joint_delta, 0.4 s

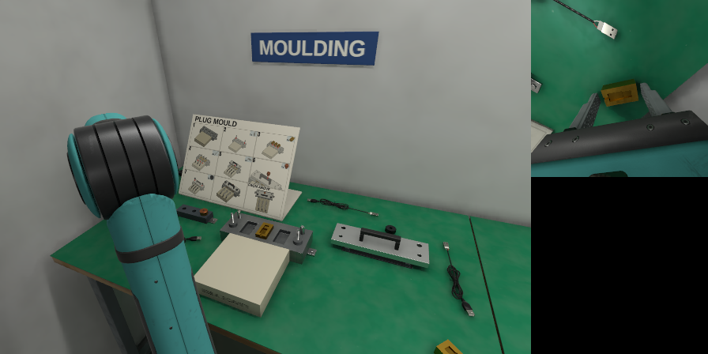R joints -37 12 100 0 68 5, 618 412 825, 0 -1 -100, -53 85 0, 72. Base. Camera -141 -118 1382, 87 8 -48, 8 -100 -3

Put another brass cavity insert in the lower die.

R500499499499500500474 B500500500
